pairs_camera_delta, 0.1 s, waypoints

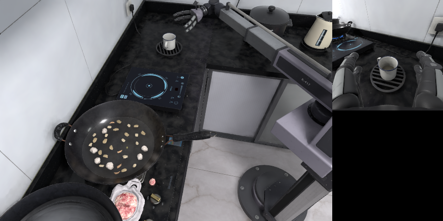R 93 -561 1523, -88 47 -6, -41 -69 59, 126, tips 19 -74 147, 18 74 146, -18 74 147, -18 -74 147. Camera 974, -2 -64 -77

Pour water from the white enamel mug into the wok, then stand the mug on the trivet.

done
